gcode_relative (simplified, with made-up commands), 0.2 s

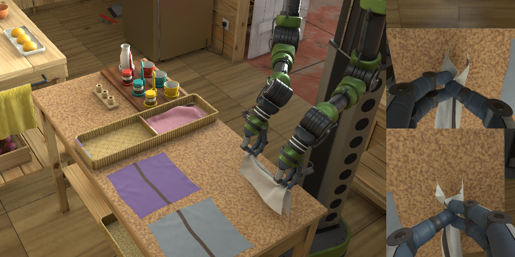R 404 195 150, -1 0 -100, -98 -18 1, 0, tips 0 -3 141, 12 6 144, -12 6 145. L 371 372 149, 0 0 -100, 98 18 0, 0, tips 0 2 141, 12 -7 145, -12 -4 144. Base. Camera 1037 1248 1183, -28 -74 -61, -94 34 3

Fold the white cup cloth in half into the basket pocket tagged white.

T1 G91 G1 X0.5 Y-6.5 Z12.7 A-0.1 B0.8 C-3.1 S0.0
T2 G91 G1 X8.2 Y-5.3 Z13.8 A0.0 B0.0 C-3.1 S0.0
